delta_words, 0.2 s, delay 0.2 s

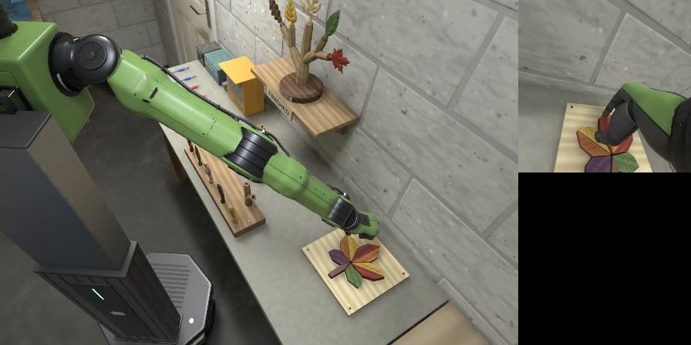R 295 880 503, 0 99 13, 100 -1 7, 18, tips 15 24 124, 15 71 126, 6 44 74, -10 40 66. Base. Camera 986, 0 77 64, 100 0 0

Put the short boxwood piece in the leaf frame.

R up 2 tipaway 0 open 1t500500500i500500500m500500500r500500500 B500500500
